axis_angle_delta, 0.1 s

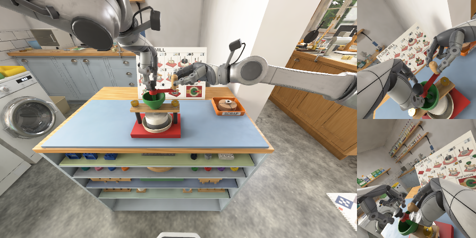R 555 16 220, -22 92 -32, 97 24 -1, 17, tips 15 31 134, 26 63 135, 6 64 135, -12 46 60. L 533 99 220, -1 -1 -100, -99 14 1, 24, tips 14 -23 134, 16 -79 135, 7 -47 80, -11 -43 71. Camera 140 1 382, 77 1 -63, 2 -100 0

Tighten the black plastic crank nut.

right position: 0.0 -0.1 0.0; rotation: -0.03 -0.19 -0.98 0.1; gripper: 0.2; thumb: 0.2 2.5 -0.8; index: -0.3 -1.5 -0.6; middle: 0.0 -0.9 -0.4; ring: 0.0 0.0 0.0
left position: 0.0 -0.1 0.1; rotation: 0.03 -0.05 1.00 19.0; thumb: 0.0 0.1 0.0; index: 0.0 0.0 0.0; middle: 0.0 0.0 0.0; ring: 0.0 0.0 -0.1
